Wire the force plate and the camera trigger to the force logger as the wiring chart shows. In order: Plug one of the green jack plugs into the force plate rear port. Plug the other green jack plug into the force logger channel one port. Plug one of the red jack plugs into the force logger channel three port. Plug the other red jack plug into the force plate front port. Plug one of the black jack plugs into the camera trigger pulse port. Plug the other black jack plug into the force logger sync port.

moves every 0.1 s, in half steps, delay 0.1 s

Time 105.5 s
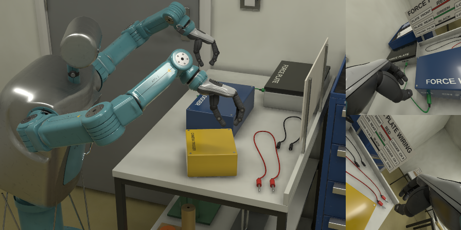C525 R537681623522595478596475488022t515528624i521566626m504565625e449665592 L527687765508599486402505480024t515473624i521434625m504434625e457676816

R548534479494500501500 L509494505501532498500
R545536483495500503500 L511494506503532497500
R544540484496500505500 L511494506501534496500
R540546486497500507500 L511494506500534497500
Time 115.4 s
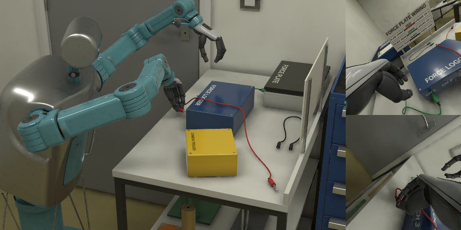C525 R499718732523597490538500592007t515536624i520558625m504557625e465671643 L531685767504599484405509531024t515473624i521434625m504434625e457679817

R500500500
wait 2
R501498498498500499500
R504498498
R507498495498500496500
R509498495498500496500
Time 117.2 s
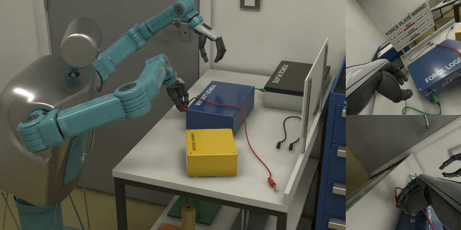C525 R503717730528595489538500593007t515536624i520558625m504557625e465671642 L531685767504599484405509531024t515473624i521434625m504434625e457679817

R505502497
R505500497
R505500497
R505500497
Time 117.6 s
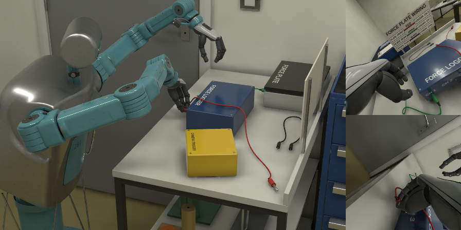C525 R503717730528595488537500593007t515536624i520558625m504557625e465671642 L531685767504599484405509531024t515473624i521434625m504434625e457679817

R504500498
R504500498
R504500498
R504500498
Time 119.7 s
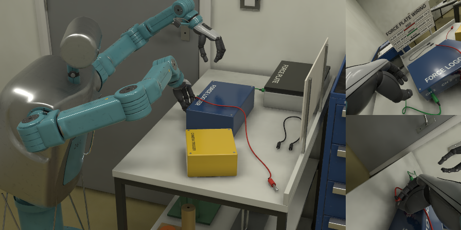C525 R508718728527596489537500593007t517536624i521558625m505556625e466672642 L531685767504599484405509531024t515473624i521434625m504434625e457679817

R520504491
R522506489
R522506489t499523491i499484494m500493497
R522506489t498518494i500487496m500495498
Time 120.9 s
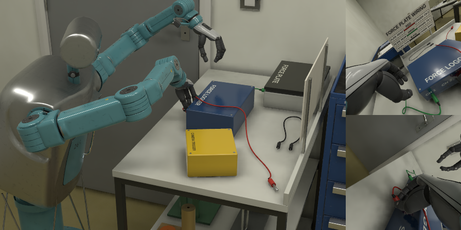C525 R510717727527596489537500593007t520535625i521557625m504555625e466673642 L531685767504599484405509531024t515473624i521434625m504434625e457679817

R503504497t496502498i500500499m500503500
R500504497t496496499i500506499m500508500
R500504497t497494500i500507500m500509501
R497502500t498494500i500507500m500508500
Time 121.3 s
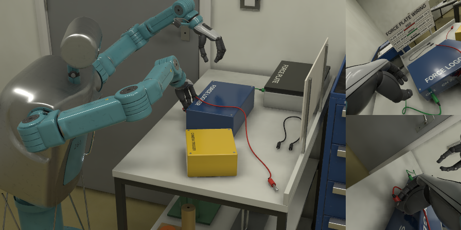C525 R510717727527596489538500593010t517534624i521559625m504558625e466673641 L531685767504599484405509531024t515473624i521434625m504434625e457679817

R493500502t499497500i500503500m500505500
R492500504i500501500
R493502502
R493506502m500499500
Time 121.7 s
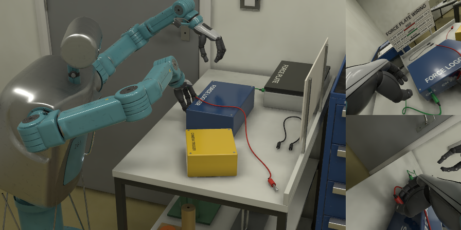C525 R509718727527595489538500593022t515529624i521565625m504566625e466672641 L531685767504599484405509531024t515473624i521434625m504434625e457679817

R495506503
R497506503
R499504502
hold
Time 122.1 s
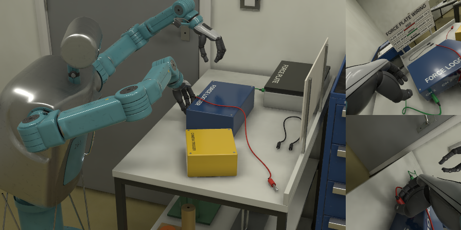C525 R508719728528595488538500593022t515528624i521565625m504565625e466673641 L531685767504599484405509531024t515473624i521434625m504434625e457679817

hold
hold
R500504497
R501506496
hold
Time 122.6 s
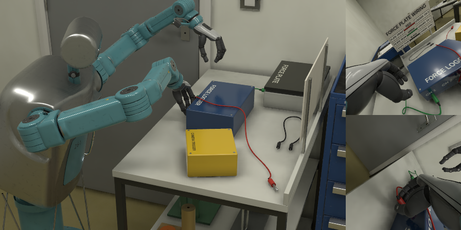C525 R508719727528595488538500593022t515528624i521565625m504565625e466673641 L531685767504599484405509531024t515473624i521434625m504434625e457679817

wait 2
Rt500504500i500496500m500496500
hold
Rt500504500i500495500m500496500
Rt500504500i500495500m500501500
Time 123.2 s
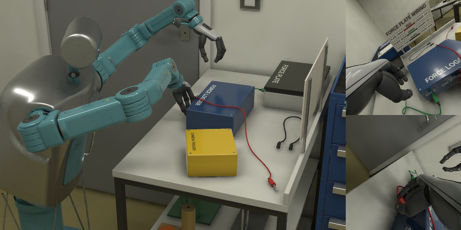C525 R508720727527595489538500593016t515532624i521562625m504562625e466673641 L531685767504599484405509531024t515473624i521434625m504434625e457679817

Ri500495500m500501500
Rt500504500i499500500
Rt500505498i499495498m500497499
Rt501516494i499488495m500493498
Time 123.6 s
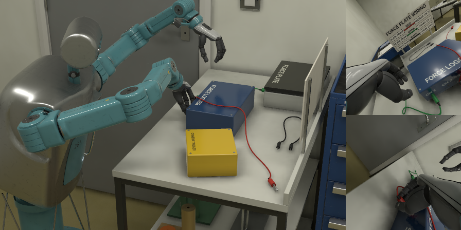C525 R508720727527595488538500593012t515534624i521560626m504563625e466673641 L531685767504599484405509531024t515473624i521434625m504434625e457679817

R500500500t503525490i499481493m500490497
Rt503526489i499481492m500491497
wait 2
R501500498
R504500498
R508500496
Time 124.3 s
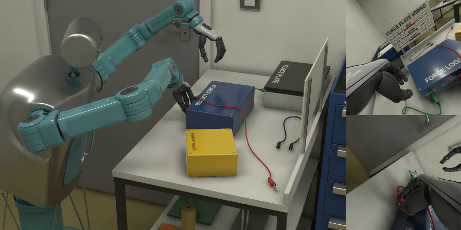C525 R508720727528595489537500593008t515536624i520558625m504560625e466673641 L531685767504599484405509531024t515473624i521434625m504434625e457679817

R509500495
R511500493
R513500493
R516500493
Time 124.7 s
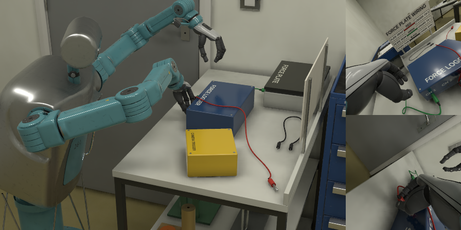C525 R508720727527596489537500593008t516536624i520558625m504560625e466673641 L531685767504599484405509531024t515473624i521434625m504434625e457679817

R518500491
R518500491
R518500491
R519500490
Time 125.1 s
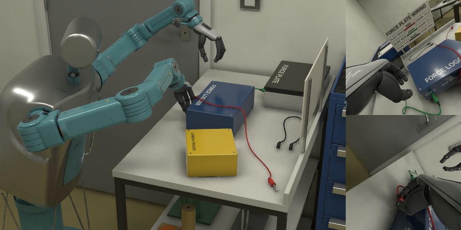C525 R509720727527596489537500593008t517536624i520558625m504560625e466674641 L531685767504599484405509531024t515473624i521434625m504434625e457679817

R519498490
hold
hold
hold
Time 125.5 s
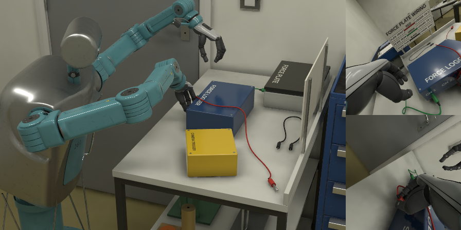C525 R510720727527596489537500593008t517536624i520558625m504560625e466674641 L531685767504599484405509531024t515473624i521434625m504434625e457679817

R515500491
R516500490
R517498488
R516500490
R516500490
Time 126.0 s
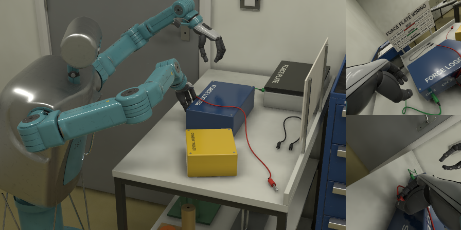C525 R511720726527596489537500593008t517536624i520558625m504560625e466674641 L531685767504599484405509531024t515473624i521434625m504434625e457679817

R516498490
R516498490
hold
hold
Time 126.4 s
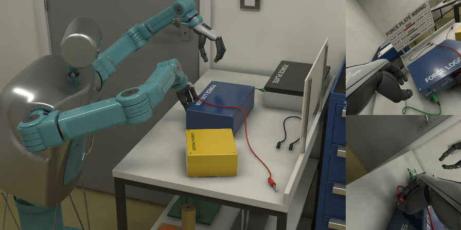C525 R511720726527596489536500593008t517536624i520558625m504560625e466675641 L531685767504599484405509531024t515473624i521434625m504434625e457679817

hold
hold
R516500490
hold
R519500490
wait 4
R515498491
R511498493
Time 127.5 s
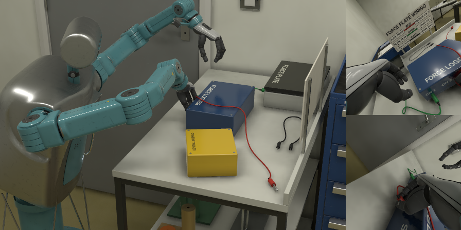C525 R511720726527596489536500593008t518536624i520558625m504559624e466675641 L531685767504599484405509531024t515473624i521434625m504434625e457679817

R507500495
R503500497
R498498499
R497498500
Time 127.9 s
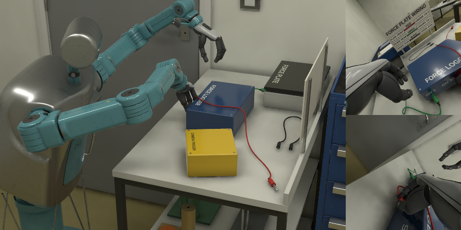C525 R511720726527596489537500593008t517536624i520558625m504560625e466675641 L531685767504599484405509531024t515473624i521434625m504434625e457679817

R497498500t502526488i500481492m501491496
R496498502e497492500
Re497490503
hold
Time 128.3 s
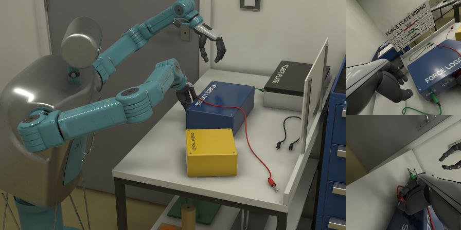C525 R511720726528595488538500593008t516536624i522558625m505560625e466674641 L532685767504599484405509531024t515473624i521434625m504434625e457679817

R495500503
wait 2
R496498502t502523490i498483493m500492496
Rt500512496i498493497m499497499
Rt499498500i499503499m499503500
R497498503t499493501i499507500m500504501
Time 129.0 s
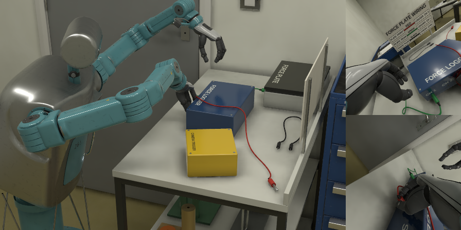C525 R511720726528595488538500593009t516536624i522558625m504561625e466673641 L531685767504599484405509531024t515473624i521434625m504434625e457679817

R499490502t499492500i499507500m500504500
R497482500t500493500
R496472502t500498500i499501500m500501500
R493464502
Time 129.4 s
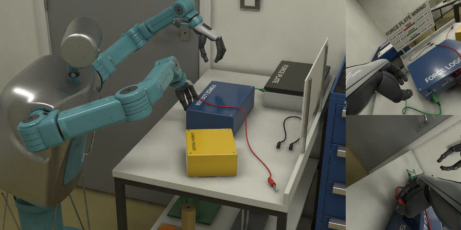C525 R510716727527595489538500593023t515528624i521566625m504565625e465672641 L531685767504599484405509531024t515473624i521434625m504434625e457679817

R492460504
R493460502
R492460504
R492458504
